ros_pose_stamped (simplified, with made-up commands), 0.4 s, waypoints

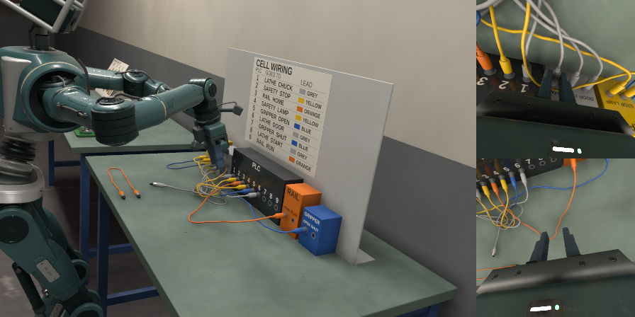R 437 -381 200, 31 -1 -95, -1 -100 0, 28. L 613 -79 59, 32 0 -95, 0 100 0, 14. Base. Camera -95 -1411 572, 48 83 -29, 88 -47 11
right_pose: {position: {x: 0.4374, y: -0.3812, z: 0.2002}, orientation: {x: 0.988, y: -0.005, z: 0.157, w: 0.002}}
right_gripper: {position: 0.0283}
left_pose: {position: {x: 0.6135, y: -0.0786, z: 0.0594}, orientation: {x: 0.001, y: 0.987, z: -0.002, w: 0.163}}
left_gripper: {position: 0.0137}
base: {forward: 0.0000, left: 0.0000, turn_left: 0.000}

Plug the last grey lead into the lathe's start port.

right_pose: {position: {x: 0.4381, y: -0.3647, z: 0.1951}, orientation: {x: 0.985, y: 0.064, z: 0.163, w: -0.008}}
left_pose: {position: {x: 0.6115, y: -0.0791, z: 0.0624}, orientation: {x: 0.002, y: 0.987, z: 0.002, w: 0.161}}
left_gripper: {position: 0.0277}
base: {forward: -0.0004, left: 0.0001, turn_left: 0.000}
